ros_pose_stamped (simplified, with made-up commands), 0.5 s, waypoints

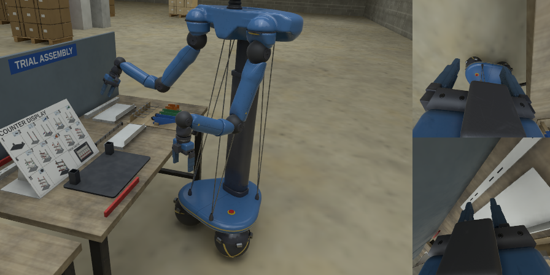R 384 -741 858, 41 -21 -89, -90 9 -43, 41. L 504 169 775, 0 0 -100, 0 -100 0, 94. Base. Camera 1378 1167 1537, -65 -63 -42, -71 70 4
right_pose: {position: {x: 0.3838, y: -0.7406, z: 0.8578}, orientation: {x: -0.636, y: 0.734, z: -0.220, w: 0.086}}
right_gripper: {position: 0.0405}
left_pose: {position: {x: 0.5041, y: 0.1687, z: 0.7746}, orientation: {x: -1.000, y: 0.000, z: 0.000, w: 0.000}}
left_gripper: {position: 0.0940}
base: {forward: 0.0000, left: 0.0000, turn_left: 0.000}

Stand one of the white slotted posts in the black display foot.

right_pose: {position: {x: 0.3981, y: -0.7501, z: 0.8382}, orientation: {x: -0.406, y: 0.895, z: -0.130, w: 0.132}}
base: {forward: -0.0001, left: 0.0001, turn_left: 0.001}
